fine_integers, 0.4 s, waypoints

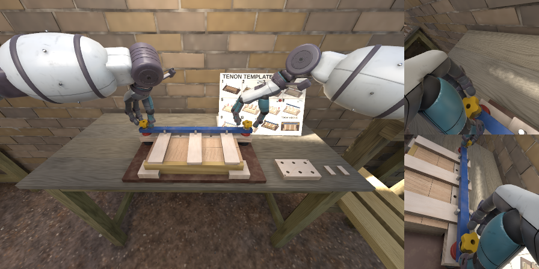R 761 -99 130, 1 0 -100, 21 98 0, 46, tips 22 26 153, 30 92 154, 6 92 154. L 702 322 128, 1 -1 -100, -36 -93 1, 48, tips 21 -24 153, 30 -92 154, 6 -92 154. Camera 265 13 421, 79 12 -60, 15 -99 0
76101,-9860,12975,3231,31180,34,4623,2152,2565,15279,3015,9225,15433,594,9231,15404,70211,32178,12841,30786,-5777,134,4787,2143,-2381,15311,2956,-9210,15432,590,-9205,15416

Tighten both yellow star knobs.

76007,-9933,12996,1754,31385,15,3630,2165,2959,15279,3012,8597,15431,597,8603,15402,70093,32194,13024,31151,-4275,-70,3697,2148,-2952,15312,2953,-8577,15431,592,-8576,15414
